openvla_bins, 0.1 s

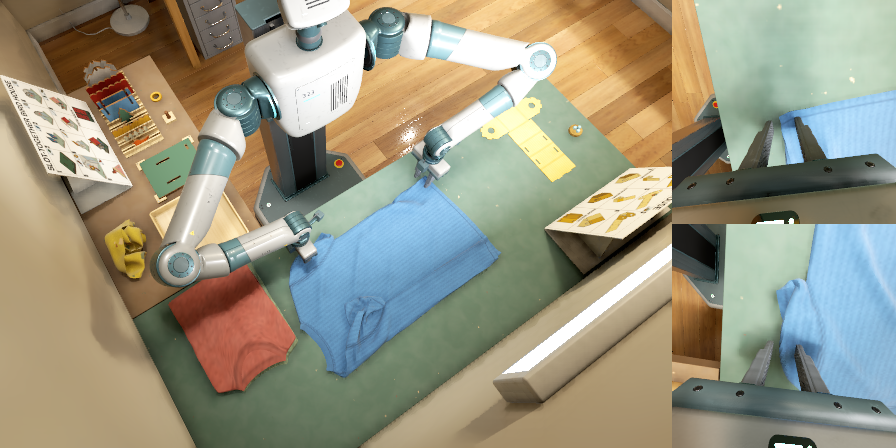R -111 98 1497, 0 35 94, 58 76 -29, 40. L 306 -158 1599, -1 35 94, 62 74 -27, 40. Base. Camera 1452, 1 -35 -94

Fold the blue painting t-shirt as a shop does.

128 129 128 128 129 128 76 129 129 128 128 128 129 74 128 128 128
